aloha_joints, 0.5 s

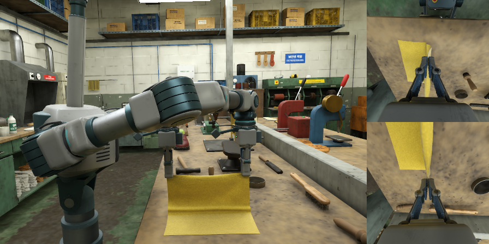R joints 118 15 -108 75 -69 89 -124, 566 -64 984, -1 -7 -100, 1 100 -7, 2. L joints 114 11 -88 115 107 -83 104, 326 -62 984, 1 -7 -100, 1 100 -7, 2. Torso joints 275. Base. Camera 387 -846 1242, -1 99 -12, 100 1 -3
[1.989, 0.194, -1.535, 2.014, 1.860, -1.457, 1.809, 0.02, 2.060, 0.261, -1.878, 1.306, -1.196, 1.545, -2.161, 0.02, 0.275, 0.000, 0.000, 0.000]

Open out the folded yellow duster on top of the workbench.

[1.895, 0.361, -1.694, 2.202, 1.695, -1.412, 1.809, 0.02, 1.927, 0.111, -1.910, 1.222, -1.224, 1.383, -2.100, 0.02, 0.275, 0.000, 0.000, 0.000]
